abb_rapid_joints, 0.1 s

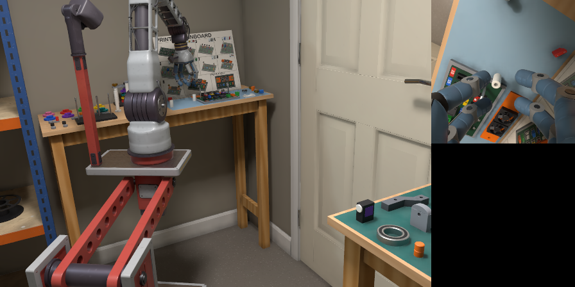R joints 3 8 113 -5 56 -65, 772 -45 943, 5 -7 -100, 44 90 -4, 27, tips 18 -21 147, 18 22 147, -18 21 147, -18 -22 147. Torso joints 263. Base. Camera -1072 -509 1272, 93 18 -32, 17 -98 -6
MoveAbsJ [3.5,8.5,113.2,-4.8,55.6,-64.9], vmax, fine, tool0;
g_MoveTo 26.8;
Set_thumb [18.2,-21.1,146.7];
Set_index [18.4,21.7,146.8];
Set_middle [-18.4,21.2,146.7];
Set_ring [-18.4,-21.6,146.6];
Set_torso [262.5];
Set_base [0.0,0.0,0.0];

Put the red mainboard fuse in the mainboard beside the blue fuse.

MoveAbsJ [0.3,9.9,111.3,-2.9,59.5,-71.1], vmax, fine, tool0;
g_MoveTo 26.6;
Set_thumb [18.2,-21.2,146.7];
Set_index [18.4,21.8,146.8];
Set_middle [-18.4,21.6,146.6];
Set_ring [-18.4,-21.7,146.5];
Set_base [-0.1,-0.1,0.0];
